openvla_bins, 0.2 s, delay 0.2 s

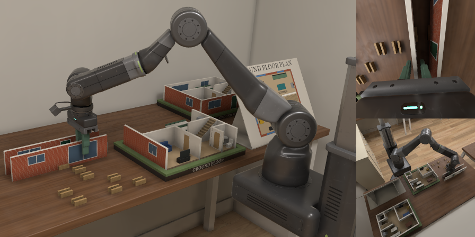R -305 97 1450, -6 94 35, -64 -30 70, 24. Base. Camera 1460, 6 -94 -35

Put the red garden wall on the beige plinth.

128 128 128 128 128 128 0 128 128 128
